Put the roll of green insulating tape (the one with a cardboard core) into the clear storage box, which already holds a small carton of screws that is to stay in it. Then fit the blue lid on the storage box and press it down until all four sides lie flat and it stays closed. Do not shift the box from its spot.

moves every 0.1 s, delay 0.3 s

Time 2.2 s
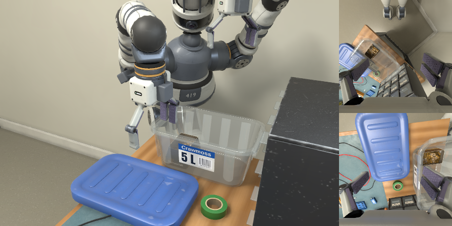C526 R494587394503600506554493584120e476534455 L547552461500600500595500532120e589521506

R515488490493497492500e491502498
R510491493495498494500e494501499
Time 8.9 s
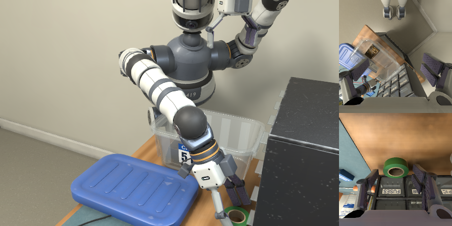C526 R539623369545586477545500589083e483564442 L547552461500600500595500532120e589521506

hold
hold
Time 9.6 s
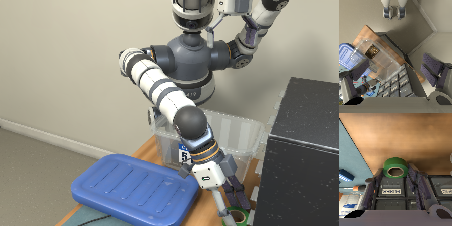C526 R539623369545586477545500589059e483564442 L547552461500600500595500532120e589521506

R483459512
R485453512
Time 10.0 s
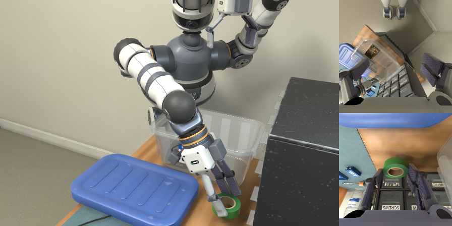C526 R532614372545586477545501589059e475554444 L547552461500600500595500532120e590521506

R490443524
R493451534
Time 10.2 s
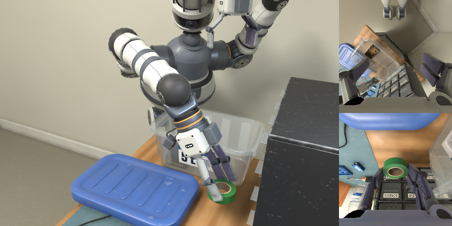C526 R530605375545586477545501589059e472548446 L547552461500600500595500532120e589521506

R497468546501499501500e478465529
R500484556502499502500e468476525
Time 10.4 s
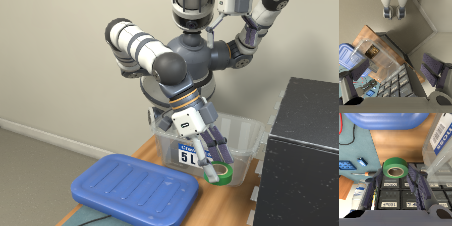C526 R527594378545586477545501589059e470542449 L547552461500600500595500532120e589521506

R503495563503499503500e457494514
R504497564e454508505
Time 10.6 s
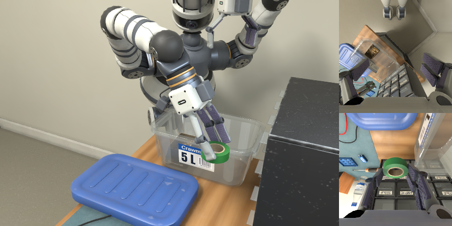C526 R526585384545586476545501589059e466535454 L547552461500600500595500532120e589521506

R503497561502499502500e460513501
R503497557e470512501
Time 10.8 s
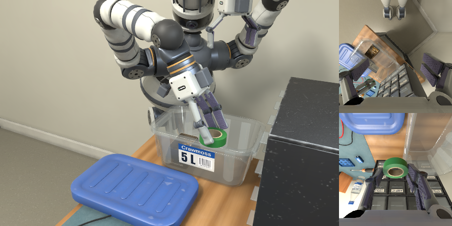C526 R527583395544587477545501589059e461529460 L547552461500600500595500532120e589521506

R503498545502500502500e481508500
R502499532e490505499
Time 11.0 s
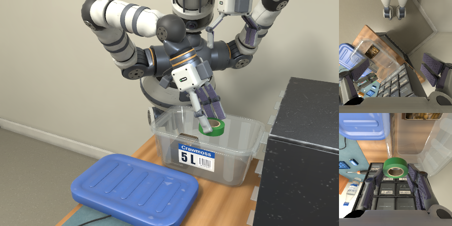C526 R527583407543588478545501589059e452529461 L547552461500600500595500532120e589521506

R501500516e496503499
hold
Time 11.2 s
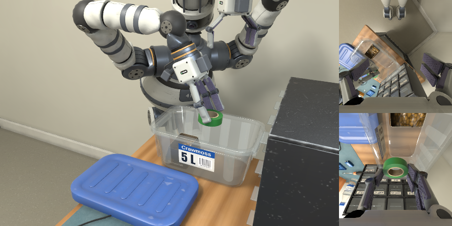C526 R528582418542588478545501589059e446531462 L547552461500600500595500532120e589521506

hold
R500499500
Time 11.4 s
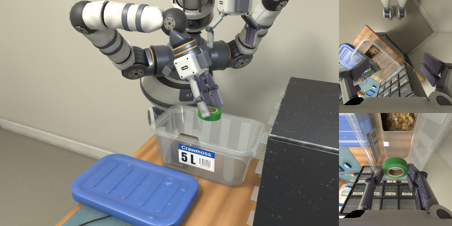C526 R528582423541589478545501589059e443532462 L547551461500600500595500532120e589521506

hold
R502506500
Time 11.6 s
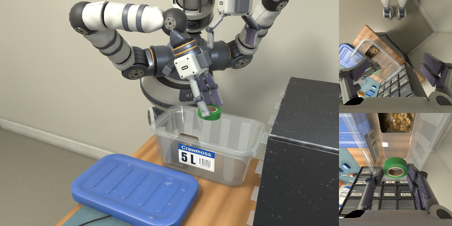C526 R528582423541589479545500589059e443533462 L547552461500600500595500532120e589521506

R504517499e500510491
R507531497e501519483
R508540495e501526478
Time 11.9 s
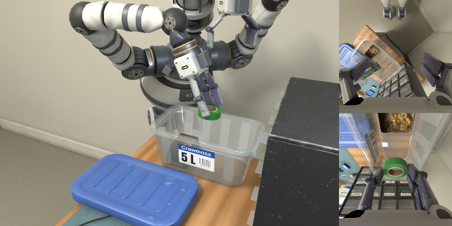C526 R528582424541589479545500589059e443533462 L547552461500600500595500532120e589521506

R509546495e503529477
R510548496e505526480
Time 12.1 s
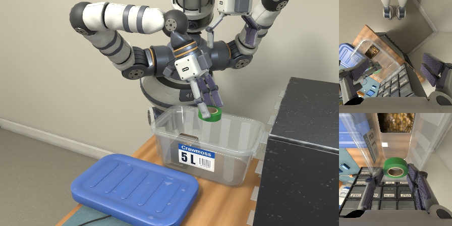C526 R529584423541589479545500589059e443534461 L547552461500600500595500532120e589521506

R510548496
R510547496
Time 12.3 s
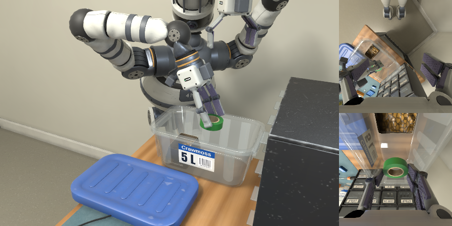C526 R531592422540589479545500589059e444538457 L547552461500600500595500532120e589521506

R508541497
R506532497
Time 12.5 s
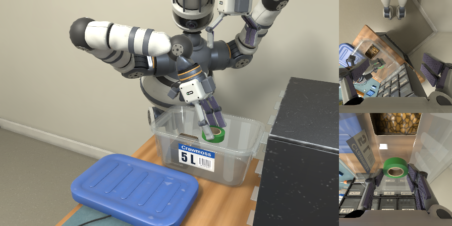C526 R532601422540589480545500589059e445543453 L547552461500600500595500532120e589521506

R504523498
R503518498
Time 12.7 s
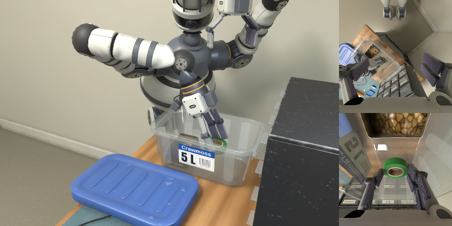C526 R534610421540589480545500589059e447546450 L547552461500600500595500532120e589521506

R503512499500500500515
R502507499
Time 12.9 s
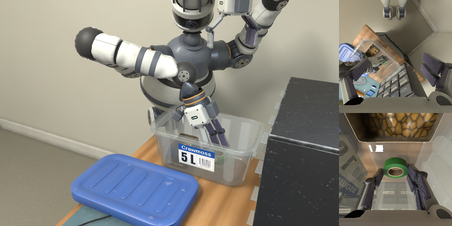C526 R536616420541589480545500589059e449548449 L547552461500600500595500532120e589521506

hold
hold
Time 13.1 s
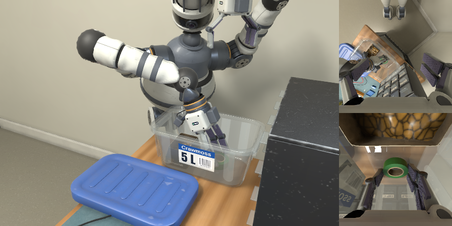C526 R536620420541589480545500589059e450549448 L547552461500600500595500532120e589521506

hold
hold
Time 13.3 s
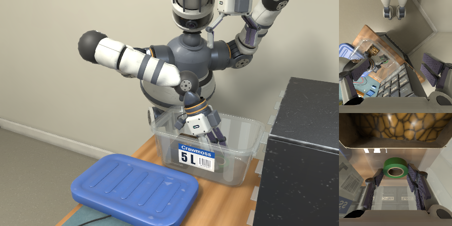C526 R537621420541589480545500589059e451550447 L547552461500600500595500532120e589521506

hold
hold
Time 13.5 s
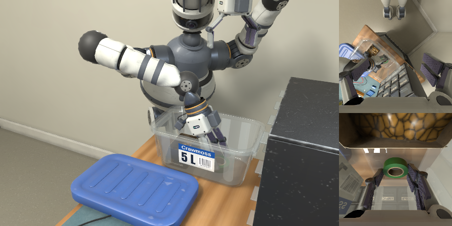C526 R537622420541589480545500589064e451550447 L547552461500600500595500532120e589521506

hold
hold
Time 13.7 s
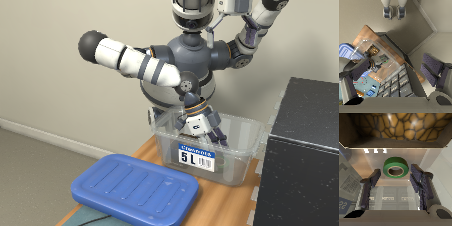C526 R537621420541589480545500589074e451550447 L547552461500600500595500532120e589521506

R498490501e494500502
R495478503
R492464504
R491454505
R489447505
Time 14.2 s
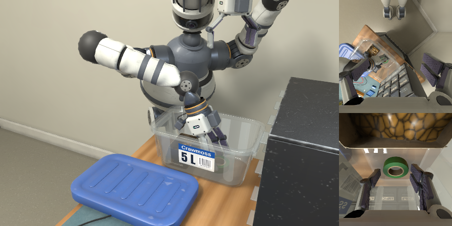C526 R537621420541589480545500589074e451550447 L547552461500600500595500532120e589521506

R488442506e485489512
R486440506e484495509
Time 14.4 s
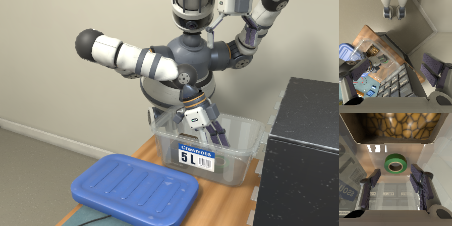C526 R535615420541589479545500589074e448548449 L547552461500600500595500532120e589521506

R483442506501500498500e483503506
R471458501505503494500e471512508
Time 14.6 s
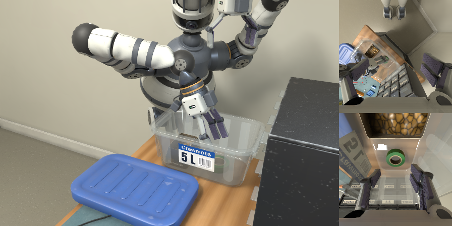C526 R533605421541589479545500589074e446545452 L547552461500600500595500532120e589521506

R458475495509505489500e458523511
R448490491512507486500e450531516
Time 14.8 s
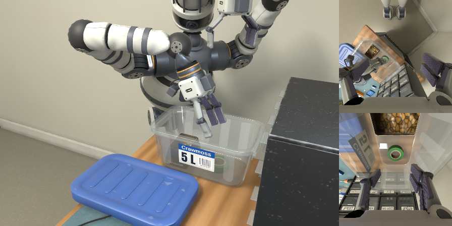C526 R531594423541589479545500589074e442543454 L547552461500600500595500532120e589521506

R446497490513507484491
R447502491514508484500
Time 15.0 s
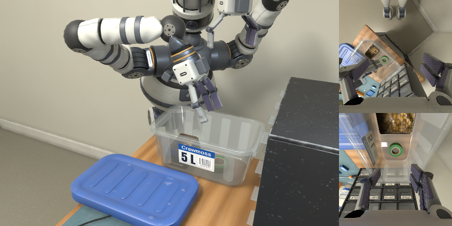C526 R526584424543588480546497589074e438545455 L547552461500600500595500532120e589521506

R448504491513508484500
R448508492513508485500
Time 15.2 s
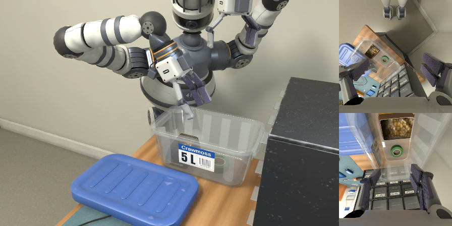C526 R517582422551585484549487586074e429550458 L547551461500600500595500532120e590521506

R448511493513508485500
R449514494514508485500
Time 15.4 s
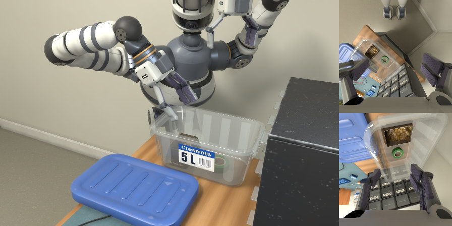C526 R507582420559580489551475582072e420557462 L547552461500600500595500532120e590521506

R450516495514508485500
R449518496514509485500
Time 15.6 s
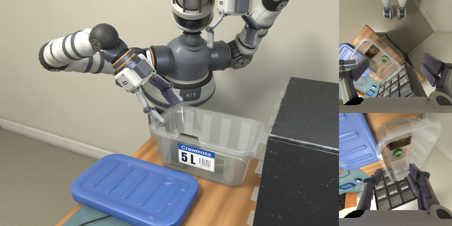C526 R498583419566574491552463577065e413563467 L547552461500600500595500532120e589521506

R450519498513509485500
R451520498513509485500
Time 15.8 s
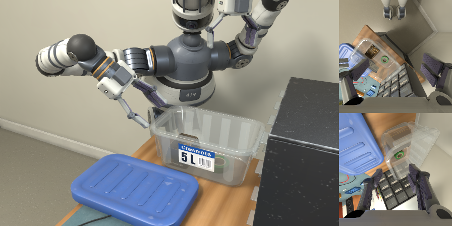C526 R488585418573568494551451571065e408569472 L547552461500600500595500532120e589521506

R452521499513508486500
R454521498514508486500
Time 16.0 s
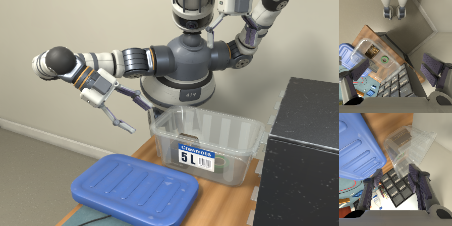C526 R479588417579561496549440564065e404574478 L547552461500600500595500532120e589521506

R456522498513509486500
R457524497513509485500
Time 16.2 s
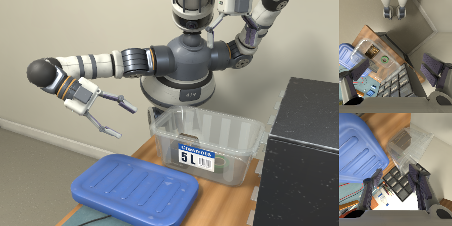C526 R469592417585553495546431556065e402578483 L547552461500600500595500532120e589521506

R458525497513510485500
R461528495513510486500
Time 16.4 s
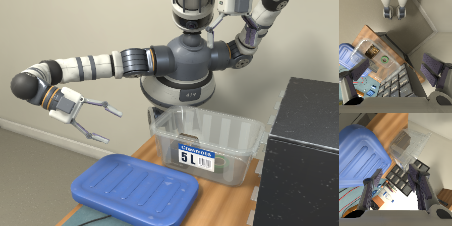C526 R461596417589545495542422547065e400581486 L547552461500600500595500532120e589521506

R465530494513510486500
R472532491513509486500
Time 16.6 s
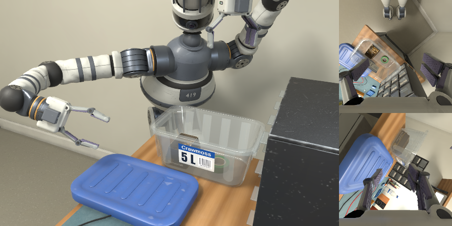C526 R453600417593536493536415538065e400583488 L547552461500600500595500532120e589521506

R477535489513510485500
R483537486512510485500
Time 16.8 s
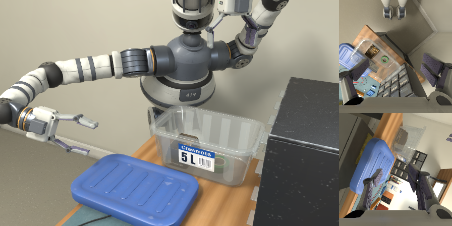C526 R445604416596527490529409528065e400584489 L547552461500600500595500532120e589521506

R486538485511511486500
R490533486509509489500
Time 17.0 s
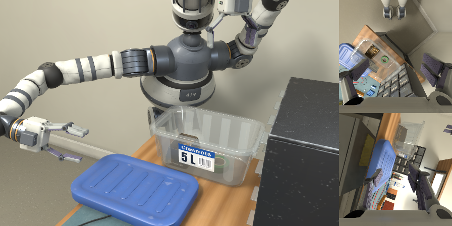C526 R439610415597519486521404519065e400583486 L547552461500600500595500532120e589521506

R494526490507507491500
R497516494504504495500
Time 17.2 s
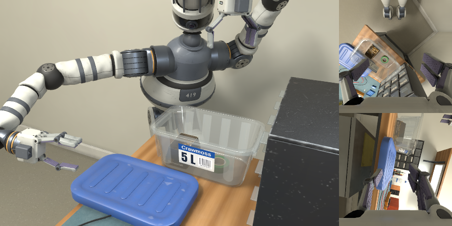C526 R436617413598510481512401510065e403583480 L547552461500600500595500532120e589521506

hold
hold
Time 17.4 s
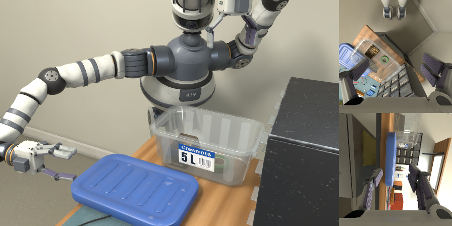C526 R433623410597503476504400504065e407585473 L547552461500600500595500532120e589521506

hold
hold
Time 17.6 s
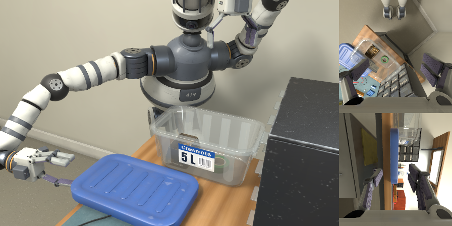C526 R433626409596500473500400501065e410588470 L547552461500600500595500532120e589521506

R508500498
R516499496
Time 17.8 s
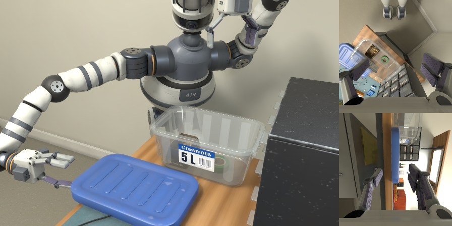C526 R433627409596500472500400500065e410589469 L547552461500600500595500532120e589521506

R521499495
R519499495
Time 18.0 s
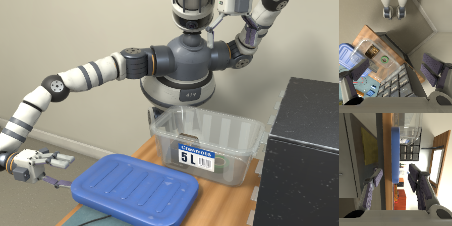C526 R433627409596500472500400500065e410589469 L547552461500600500595500532120e589521506

R516500496
R512500496
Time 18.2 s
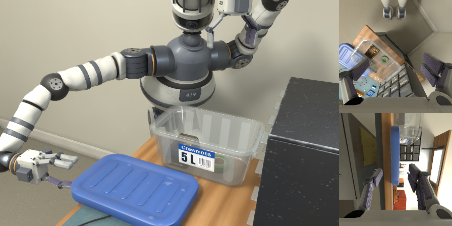C526 R436627408596500472500400500065e409587470 L547552461500600500595500532120e589521506

R507500498
hold
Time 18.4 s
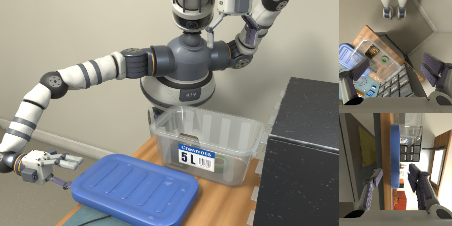C526 R440627407596500472500400500065e409586470 L547552461500600500595500532120e589521506

hold
R500500500500500500460
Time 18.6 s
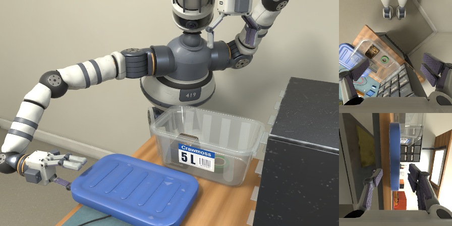C526 R442627406596500472500400500065e409586471 L547552461500600500595500532120e589521506

R500500500500500500460
R500500500500500500460
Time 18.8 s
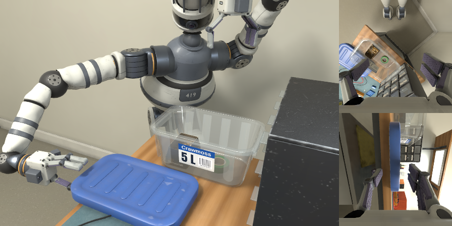C526 R442627406596500472500400500065e409585471 L547552461500600500595500532120e589521506

hold
R500500500500500500460
R500500500500500500474
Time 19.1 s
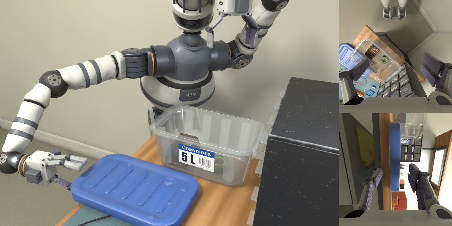C526 R442627406596500472500400500065e409585471 L547552461500600500595500532120e589521506

hold
hold
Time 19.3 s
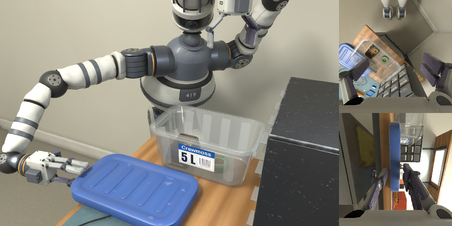C526 R442627406596500472500400500026e409585471 L547552461500600500595500532120e589521506

hold
hold
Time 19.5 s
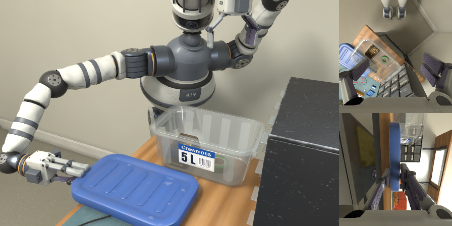C526 R442627406596500472500400500025e409585471 L547552461500600500595500532120e589521506

hold
hold
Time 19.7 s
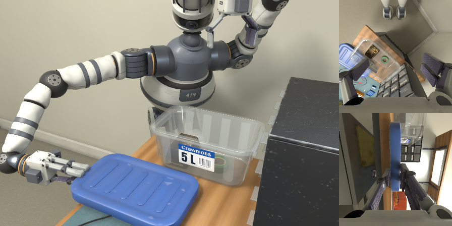C526 R442627406596500472500400500023e409585471 L547552461500600500595500532120e589521506

R500492497
R500484493
R501477491
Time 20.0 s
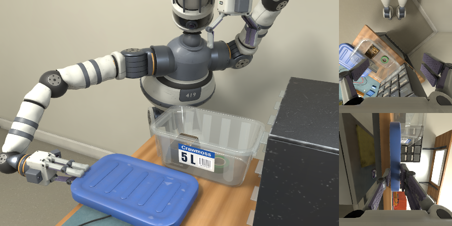C526 R442627406596500472500400501023e409585471 L547552461500600500595500532120e589521506

R502472490500501498500
R504466490499501497500
